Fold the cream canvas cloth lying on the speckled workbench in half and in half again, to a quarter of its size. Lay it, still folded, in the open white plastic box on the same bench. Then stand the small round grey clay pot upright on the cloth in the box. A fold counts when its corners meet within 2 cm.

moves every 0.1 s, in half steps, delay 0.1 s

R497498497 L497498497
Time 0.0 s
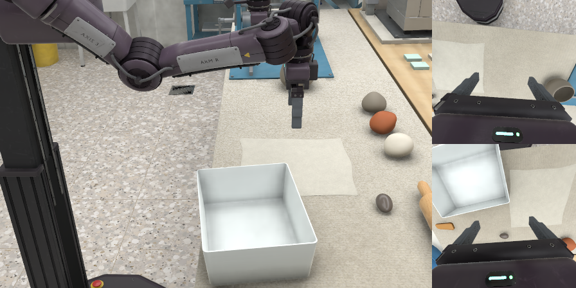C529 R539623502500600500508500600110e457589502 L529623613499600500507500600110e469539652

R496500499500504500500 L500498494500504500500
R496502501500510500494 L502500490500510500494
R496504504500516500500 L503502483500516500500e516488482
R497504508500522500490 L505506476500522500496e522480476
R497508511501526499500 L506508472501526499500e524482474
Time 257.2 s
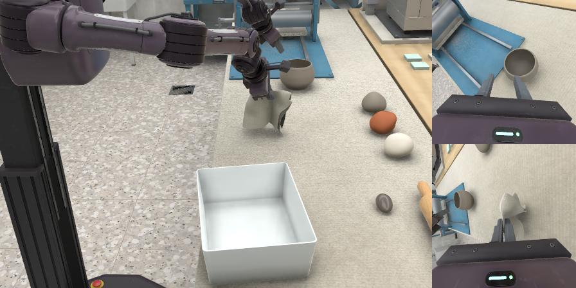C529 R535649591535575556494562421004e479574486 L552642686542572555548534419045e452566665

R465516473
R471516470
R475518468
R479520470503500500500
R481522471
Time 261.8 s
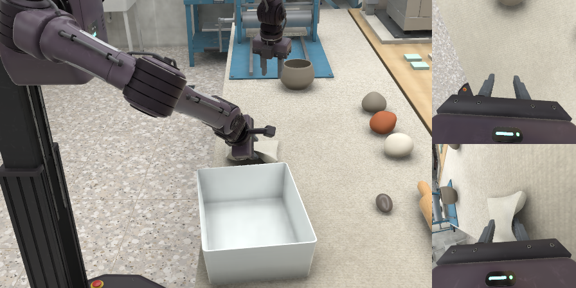C529 R521673556534569564495569428040e468583455 L540646623504598522590506458042e475559644

L484516415477474505500e517494469
L489514414476474504500e517494469
L487520415477474505500e516500471
L490518415479474504500e516502471
L489520419482478504500
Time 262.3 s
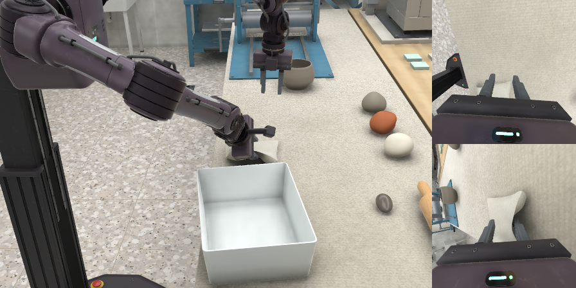C529 R521674556534569564494569428040e468584454 L537651599496600501598504481039e480556637

L490520426486484503500
L491526433490488501500
L490534443494494500500
L489542449497498500500
L494546459
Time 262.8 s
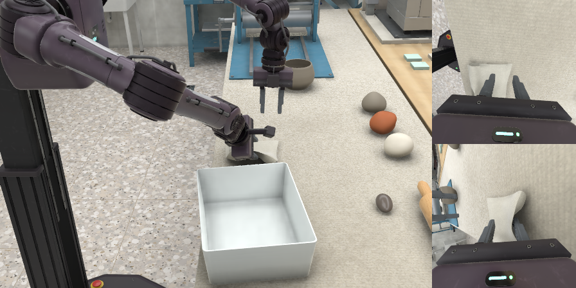C529 R521673556534569564494569428040e468584454 L535659581495599491600505492039e483562631

L498548469
L499540482
L497526491e506512480
Re501498507 L496510499
L496500499
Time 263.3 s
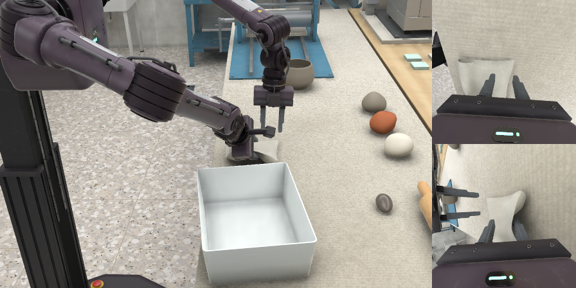C529 R521674556534569564494569428040e468585454 L534670575494599491600505493039e485568624

hold
hold
hold
hold
L497498503
hold
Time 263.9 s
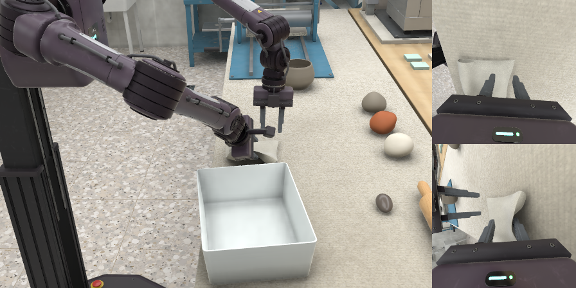C529 R521674556534569564495569428040e468584454 L534670575495599490600505493039e485567623

hold
hold
L497502503503494500504
L497506506504488501500
L494510506504484501500
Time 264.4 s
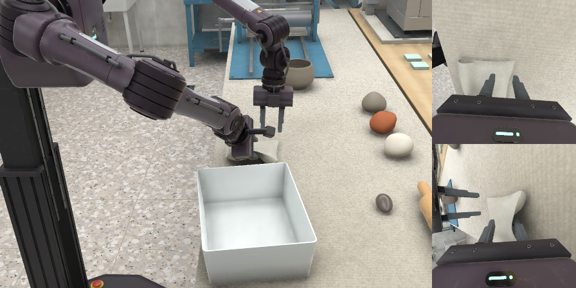C529 R521673556534569564495569428040e468584454 L534670575495599491600505494039e485568624

L494512506506480503506
L496514507506480503500
L496516507504484501500
L496516504503490503500
L499516501
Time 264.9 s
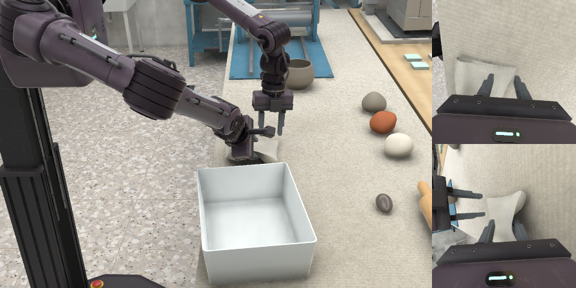C529 R521673556534569564494569428040e468584454 L534674577494600495599507511045e485571622

L497516500500498500500
L494516500
L497514500
L497512500
L497508497
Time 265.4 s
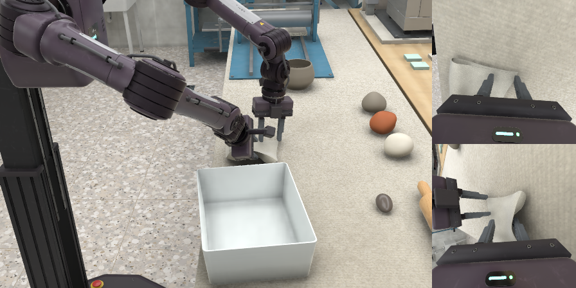C529 R521673556534569564495569428040e468584454 L534679577493600495599508514045e485574620

L497504497
hold
hold
hold
hold
L497502500
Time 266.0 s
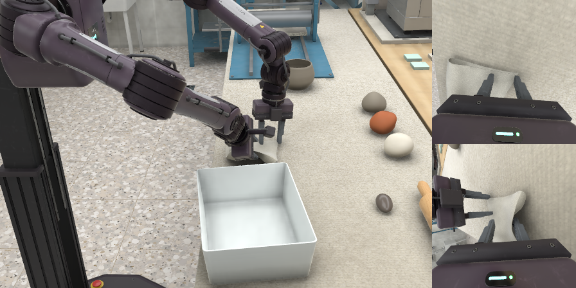C529 R521673556534569564495569428040e468584454 L534681577493600495599508514045e485575619

L497504497
L497504497
L497506500
hold
hold
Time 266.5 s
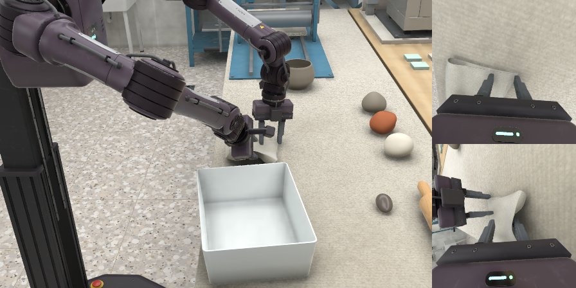C529 R521673556534569564495569428040e468584454 L534681577493600495599507514045e486575619

L497506500500500500496
hold
R499498501 L497504500
hold
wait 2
L496504499499500501496
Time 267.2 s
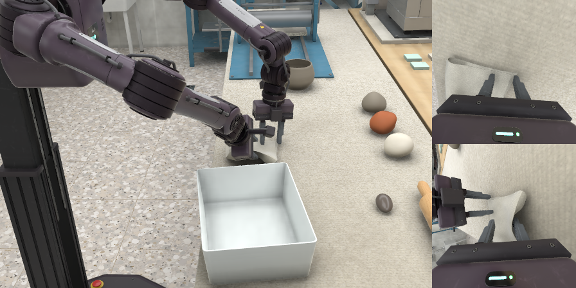C529 R521673556534569564495569428040e468584455 L534681577493600495599507514041e486575619

L497506500
L499506501500500503496
L500506503
L499506501
L500506500500502503500
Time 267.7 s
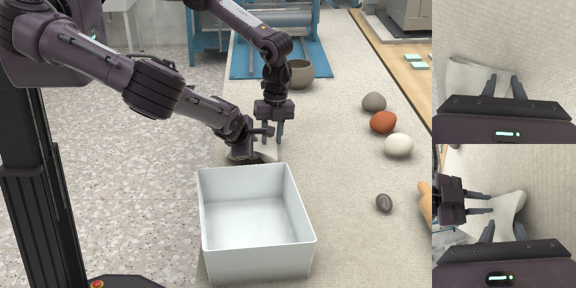C529 R521673556534569564495570428040e468584455 L535681577492600495599509514033e486575617

hold
L501506501
L501506501500500500504
hold
hold
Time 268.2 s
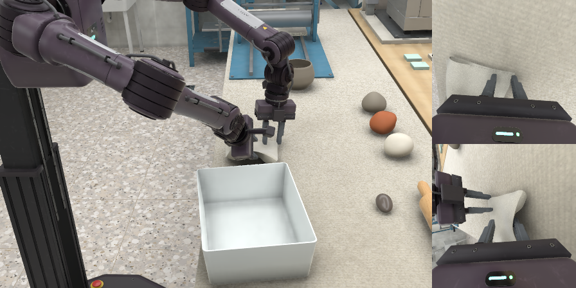C529 R521673556534569564495570428040e468584455 L535681577490599495599510513033e486575615

hold
L499506501499500499497
hold
hold
L496506501499500501496
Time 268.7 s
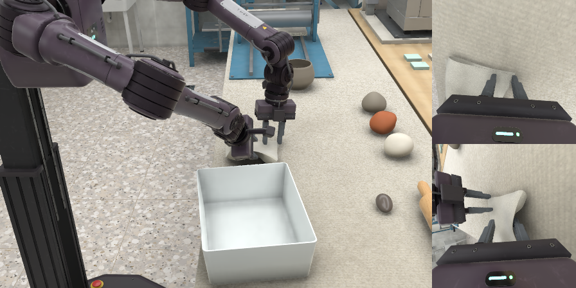C529 R521673556534569564495569428040e468584455 L535681577491599495599509513033e486575616

L496506501500502500490
L494506503500504503496
L494506503500506503500
L497506503500508503500
L499506504500508503500
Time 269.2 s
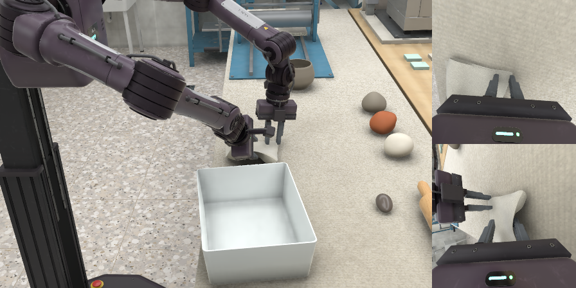C529 R521673556534569564495570428040e468584454 L536681577490599495599510510023e486575615

L501506504500506503500
R500500500 L501506504500504503497
L500508503500504503500
hold
hold
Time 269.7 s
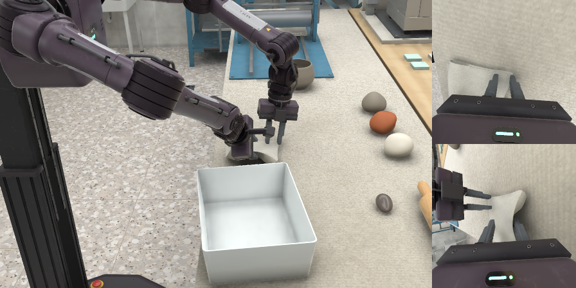C529 R521673556534569564495570428040e468584455 L536681577487599496599513505024e487576611

hold
hold
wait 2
L497508503499500496505
L497506503500500492500
L497504503500500486500
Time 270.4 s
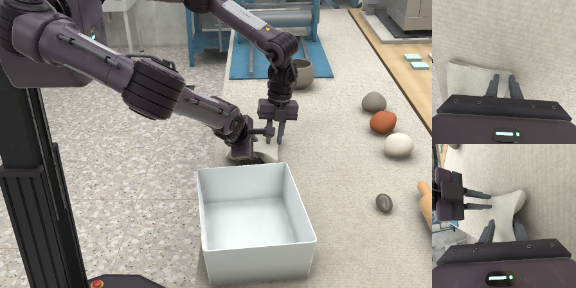C529 R521673556534569564495570428040e468584455 L536681577489599496599511505022e487576612

L497498503502500482500
L494488503500500480496
L494480503499500479500
L492474500497502486497
L489472497497502494507
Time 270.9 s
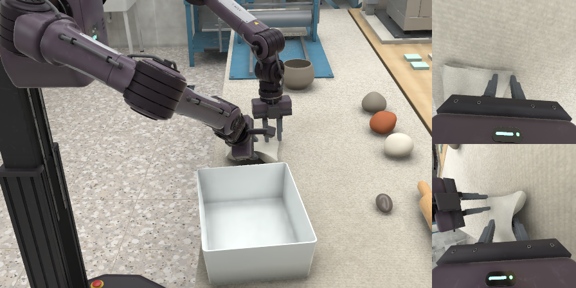C529 R521673556534569564494569428040e468584454 L536678578506600496600494505027e484573625

L490472493499502499500
L490474490499504501500
L489476486497506503500
L489482489497506503500
L490486490
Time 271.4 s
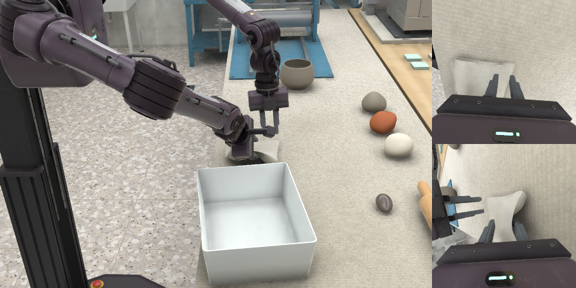C529 R521673556534569564494569428040e468584454 L534672575506600493600494501024e483569629

L493490493499502501500
hold
hold
hold
L500500503499496504509
L500504506500488508523
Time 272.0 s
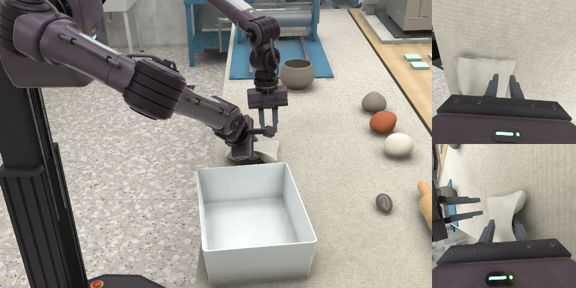C529 R521673556534569564494569428040e468584454 L533670574505600492600495500024e483568629

L500508511501484513500
L498512513501482516532
L497514508501482510500
L496516501501484504509
L493518498501486501500
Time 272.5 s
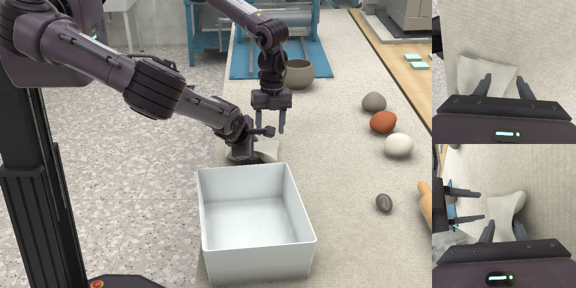C529 R521673556534569564494569428040e468584454 L534673577495600492599506514056e484571625

L492518497500490500500
L494518497499494499500
L496516499
L497514500
L499512499
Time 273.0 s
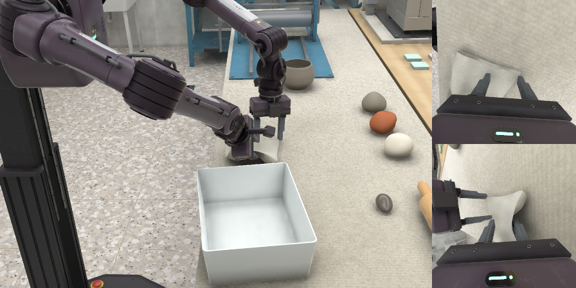C529 R521673556534569564495569428040e468584454 L533678576495600492597506522060e484575624

L499510499
L497508500
L496506501
L496506501
hold
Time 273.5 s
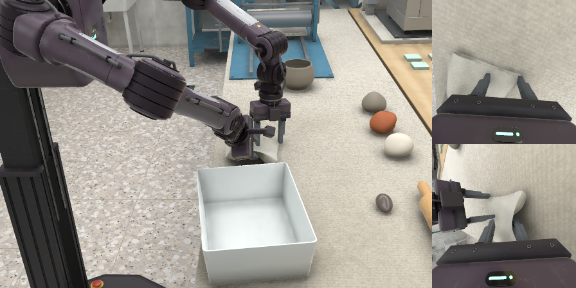C529 R521673556534569564495569428040e468584454 L533681576496600492597506522060e484576623

hold
hold
hold
L496506501500504500500
L494506503500508500494
L494506503501510501500
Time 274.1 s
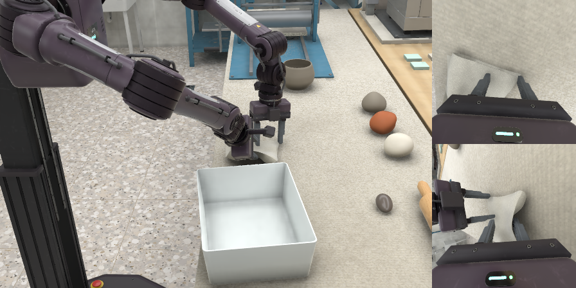C529 R521673556534569564495569428040e468584455 L533681576496600492598505520060e484576623

L496506504501512501500
L496506504499512501500
L496504504499512501500
L496504504500512500500
L497506506501510501500
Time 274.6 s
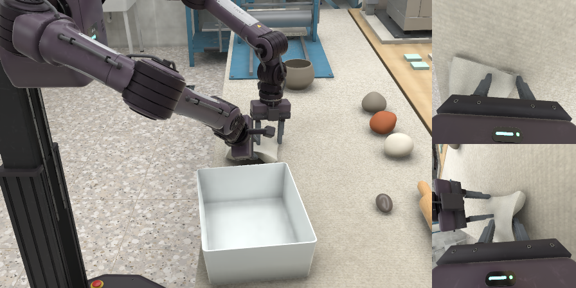C529 R521673556534569564495570428040e468584455 L533681577495600493599506510054e484576622

L499506504500508503500
L497506503500506500505
hold
hold
hold
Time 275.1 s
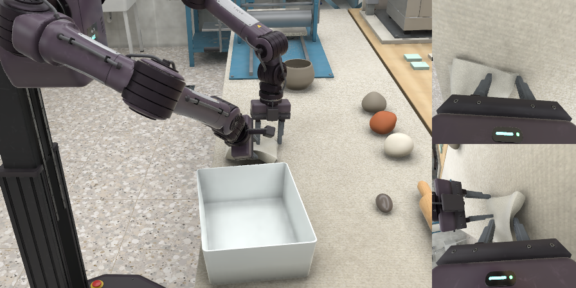C529 R521673556534569564495569428040e468584455 L533681577495600493600505505058e485575622

L499506501499500501497
hold
hold
L497504503501502496500
L494502503502502493500
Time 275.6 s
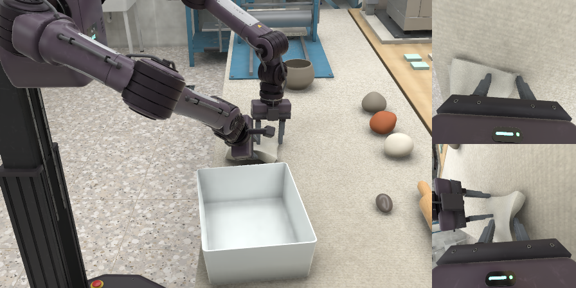C529 R521673556534569564495569428040e468584455 L533681577495600493600505505055e485575622

R497498500 L494500503500500489500
R496498501499500499492 L494498503502500487500e495492518
L494498503502500487500
R496500499500500500484 L496498501502500490500
R497500497 L496500501500500494500
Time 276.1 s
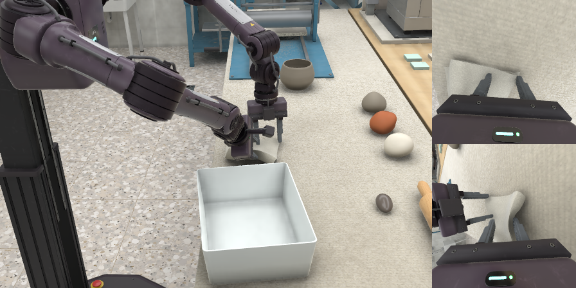C529 R521673556534569564495569428032e469585454 L533680577505600494600495505055e483573627

R497504497500500500491
R499506496
R499506496501500499492
R497506494
R497506494500500500495
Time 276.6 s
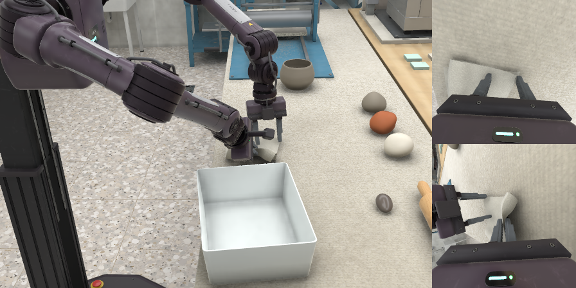C529 R521675555534569564495570428006e468585454 L533680577507600493600493505055e483573629

R497506494
R497506491
R497506491
R497506491
R497506491 L494502503
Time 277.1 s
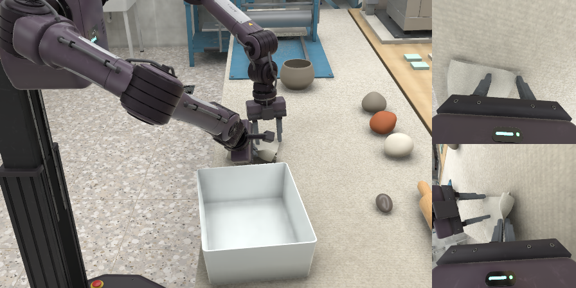C529 R521676554534568565495570429004e467586453 L533680577507600493600493505055e483573629

hold
hold
hold
L497488506
L498472507
L498458510501502499500
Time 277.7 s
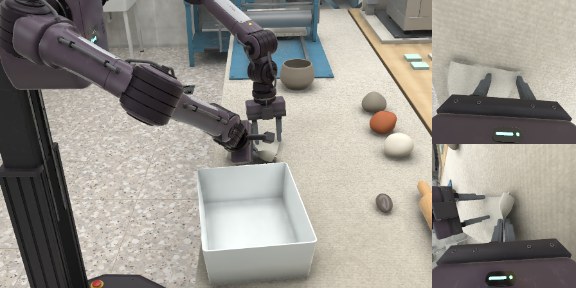C529 R521676554534568565495570429004e467586453 L533679578507600493600494505055e483573629

R496504496 L496448515503504500503
L498444530508508500500
R496502496 L502446542513514499500
R499492499496500501500 L505450554516518502496
R500476503493500501500e511476509 L508452560518520502494e499462501
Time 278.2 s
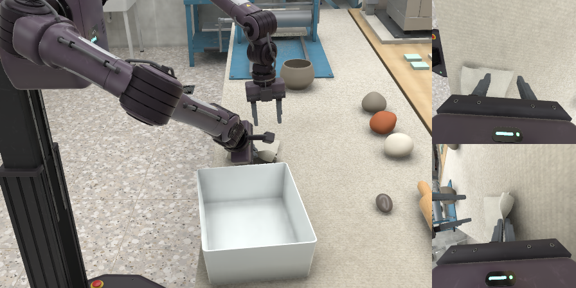C529 R521676554534568565495570429004e467586453 L533666584508600499600492498058e481565634

R500460506492500500500 L509456561517522500500
R498446507492500500500 L509458564517522500500
R494438503489500500500 L506458567517520500500
R493432498486500500500 L507456565518520499500
R492430494484500501500 L509460567518522499500
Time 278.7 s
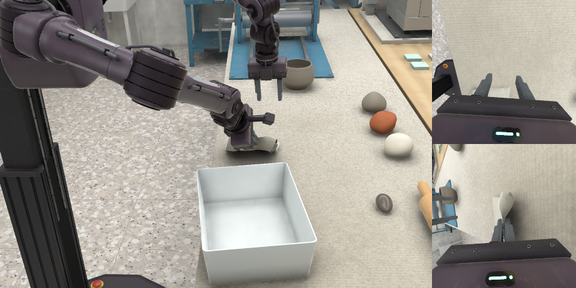C529 R521665555534573559494565424004e470577453 L536654602508599513597495477052e479556638

R493426493483500500500e511442506 L510464568520522500497e494474503
R495428489482500498500 L509466569520522500507
R495432489483500497500 L510466571520524500500
R495436486484500498500 L510470571518524499500
R496436482483500500500 L512474567518522499500
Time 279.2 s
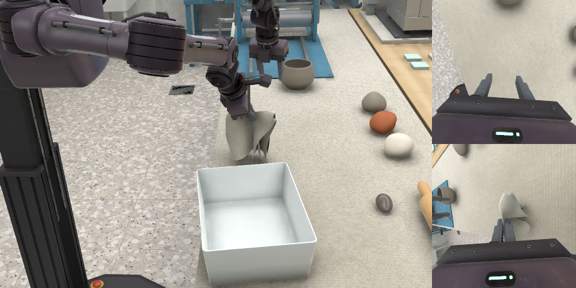C529 R519646553535581547495552415004e471563453 L540644621513595528590501456052e476549642

R496436473480498500500e501444510 L512482567518522499500
R493436465480498500500 L512488567518522499500
R489436457482498498500 L507492568518520499500
R488438450483496500500 L505494565518520499500
R488444442482496501500 L506494567518520499503
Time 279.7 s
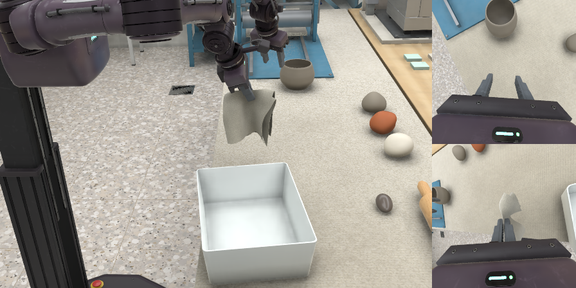C529 R518628545535587533496537407004e470549453 L543640640520589540579509439049e472546646

R491454439480496500500e480458488 L509494567518520499497e483520525
R492466438480496500500 L509494569516520499500e478532532
R491476439482496501500 L509496572516520499500
R488486436483496500500 L512500572516520499500e478524524
R488494431483498500500e481488480 L510502571516518499500e476534526
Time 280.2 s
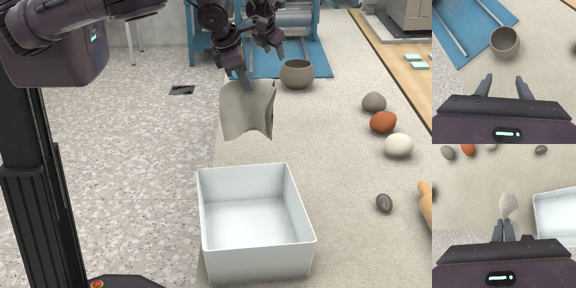C529 R516617529534592519500520402004e464538448 L547640660530582549566520427052e465550655

R490494426483498500500 L509502572517518500500
R493492424483496500500 L509502572516518499500
R491496422483496500500 L508506562514518497500e480520517
R491496422483498500500e475490477 L508504551513514499500
R491496422483498500500e472472483 L505500537508510500503e491516508
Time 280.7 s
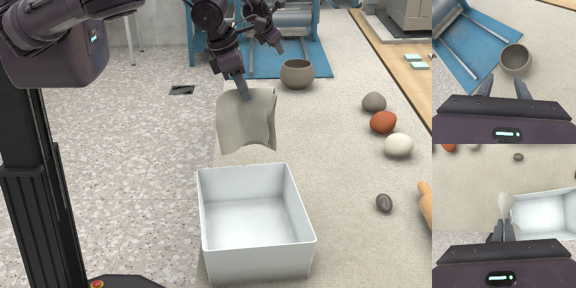C529 R514615509534594506503505400004e457537441 L550642680539574554552531421046e458556661

R491496419482498498500 L505498523504508499500
R489500419480498500500e475490483 L497504514
R491498422480498500500
R496500424479498498500e484480498 L497496497501500499496
R498502424476500498500
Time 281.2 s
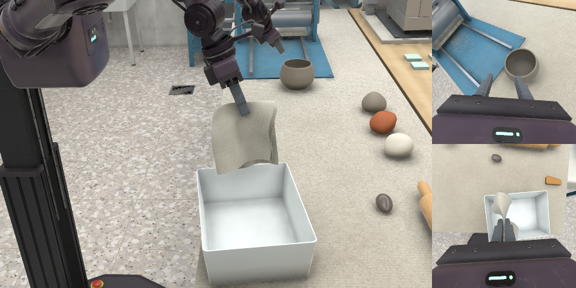C529 R512615488534593490505488401003e448532435 L552642686542572555548534419049e456558663

R501502424473500498500e497484506
R503504422472500497500 L496498499500500500506
R500506425472500497500
R497510425473500498500
R497510425473500498500
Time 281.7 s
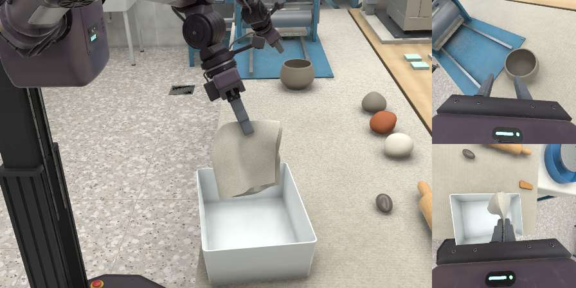C529 R512616467536588468505464407003e446529434 L551642686542572556548534419045e455558663

R498510424475500497500e501502501
R501510424476500498500 L499498499
R501508424476500498500
R500510425476500498500
R501510426479500498500
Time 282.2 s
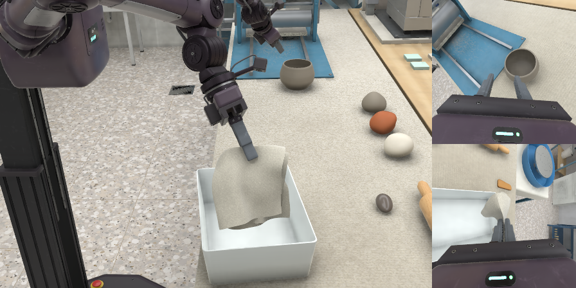C529 R513619447537577449505443418003e445531433 L552642686542572556548534419045e455558663

R502510436482500498500
R499510448484500498500
R498508463487500498500
R499504476492500500500
R499500487496500499500
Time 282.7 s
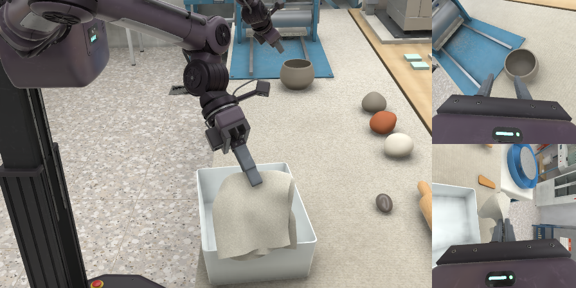C529 R513622431538568437504431428003e444534431 L552642686542572556548534419045e455558663

hold
hold
R497500500
hold
hold
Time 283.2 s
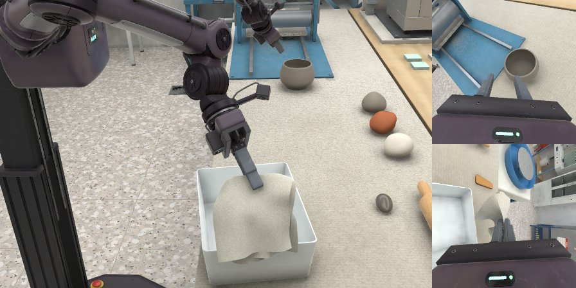C529 R513622430538566436504429429003e444535431 L551642686542572556548534419045e455558663

hold
hold
hold
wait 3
R497498494504500501500
R499498490510500502500
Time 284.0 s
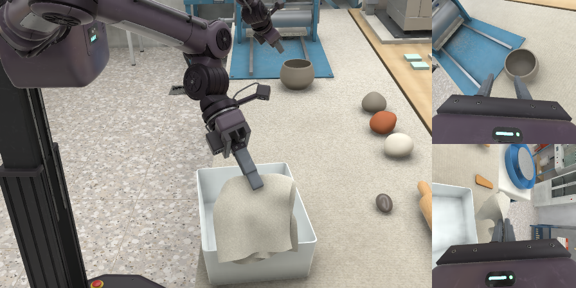C529 R513623430538567436504430429003e444535431 L552642686542572556548534419045e455558663

R500496486517500500500
R500498483520500500500e455528463
R500498480523500500500e451542461
R502498479525500500500e452542465
R503496480525500500500e457540472
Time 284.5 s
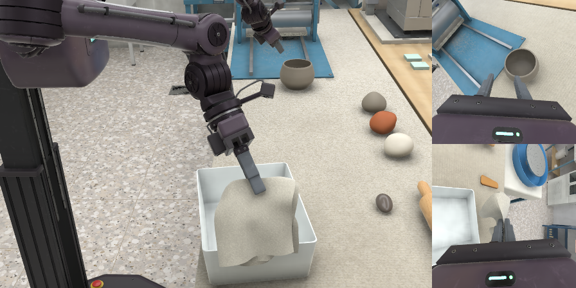C529 R514622426537578449505444417003e433540422 L551642686542572556548534419045e455558663

R503498483525500500500
R500500486527500502500e472532485
R500498486527500502500
R499502484527500502500
R502502487525500500500
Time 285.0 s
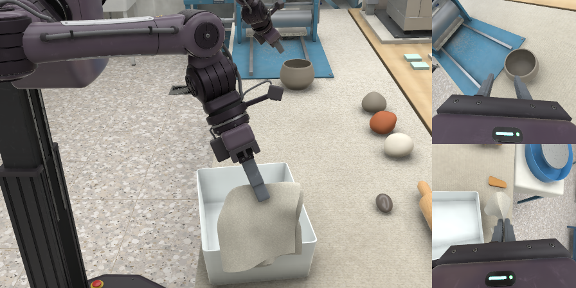C529 R515622421536588470505466406003e422550417 L552642686542572556548534419045e455558663

R503502489525500500500
R502502490527500502500 L497498500
R502502490527500502500
R503504492527500502500
R503504494525500500500
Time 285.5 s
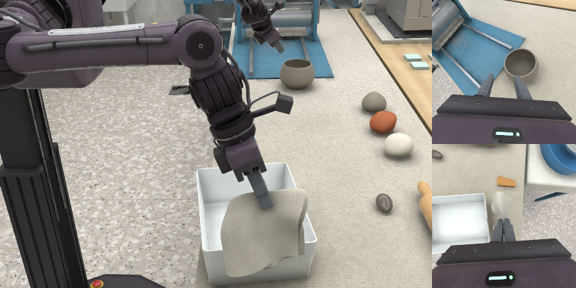C529 R516623418535594493505490401003e419553415 L551642686542572556548534419045e455558663

R501506496524500502500
R500508494521500502500
R500506497520500500500
R499504499514500500500
R499500499508500500500
